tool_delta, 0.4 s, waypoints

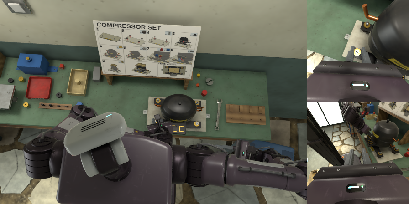R 275 1149 171, -89 40 23, 26 0 97, 24. L 19 1283 338, -14 76 64, 98 1 20, 21. Base. Camera 1339, 0 95 32, 100 0 0

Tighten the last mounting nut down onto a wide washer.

R500500500 L500500500500500500479 B500500500
